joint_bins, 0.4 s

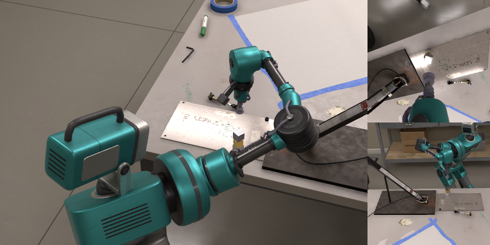R joints 66 122 -34 99 -64 92 -139, 282 -467 164, 0 0 -100, 77 64 0, 40. Torso joints 354. Camera -880 264 1333, 68 -32 -66, -44 -90 -2

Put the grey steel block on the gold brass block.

121 131 145 117 134 141 124 255 128
